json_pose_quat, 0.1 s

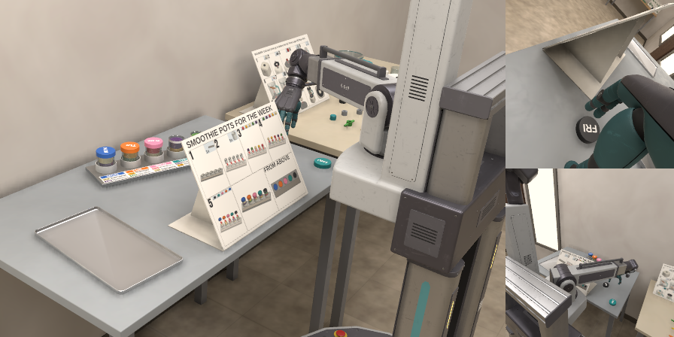R 484 -160 117, 0 0 -100, -19 98 0, 68, tips 15 6 122, 24 89 123, 6 89 123, -9 32 78, -18 32 70. Base. Camera -546 1528 914, 51 -74 -44, -80 -59 6
{"arm": {"position": [0.484, -0.160, 0.117], "rotation": [0.002, -0.094, 0.996, 0.000], "gripper": 0.068, "thumb": [0.015, 0.006, 0.122], "index": [0.024, 0.089, 0.123], "middle": [0.006, 0.089, 0.123], "ring": [-0.009, 0.032, 0.078], "little": [-0.018, 0.032, 0.070]}, "base": [0.000, 0.000, 0.000]}

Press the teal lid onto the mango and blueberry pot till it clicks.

{"arm": {"position": [0.449, -0.178, 0.111], "rotation": [-0.002, -0.096, 0.995, 0.000], "ring": [-0.009, 0.031, 0.077]}}
